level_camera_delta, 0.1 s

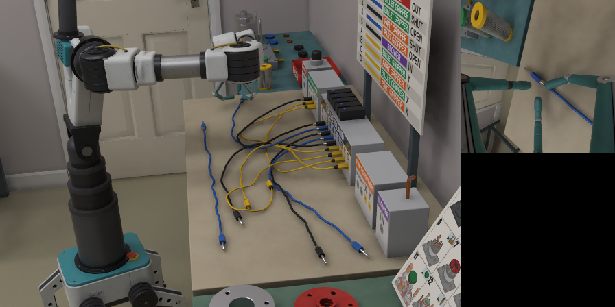R -23 861 2160, 12 84 52, -18 54 -83, 30, tips 0 -21 167, 19 11 167, -18 11 168. Base. Camera 877, -3 45 89, 100 6 0

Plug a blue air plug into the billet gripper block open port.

R512517522500500500498t500502500i498499500m502499500 B500500500
